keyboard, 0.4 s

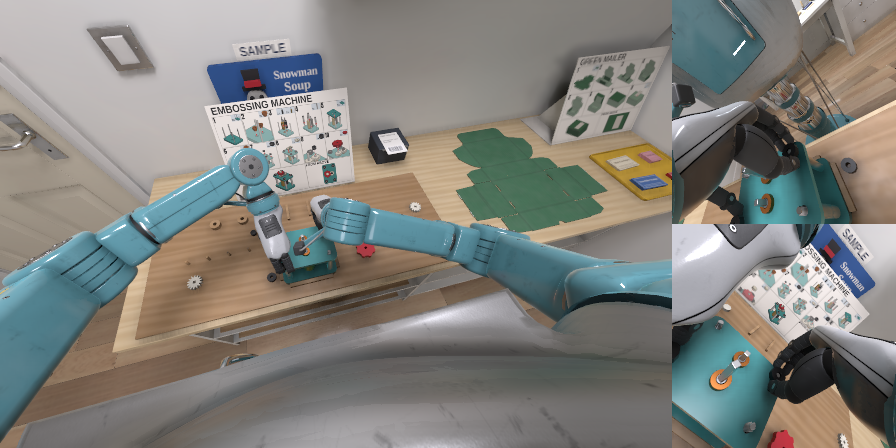R -33 491 301, -2 100 5, -31 -6 95, 19, tips 16 29 124, 25 62 125, 6 63 125. L -126 491 208, 3 100 -4, -47 5 88, 19, tips 15 -29 124, 24 -63 125, 6 -62 125. Base. Camera 624, 0 85 53, 100 0 0

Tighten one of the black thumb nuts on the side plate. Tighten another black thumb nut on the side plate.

R> d1 r5 s1 q39 z6 thumb 0 -4 0 index 0 5 0 middle 0 5 0 L> r6 s1 q39 z6 thumb 0 5 1 index 0 -4 0 middle 0 -4 0
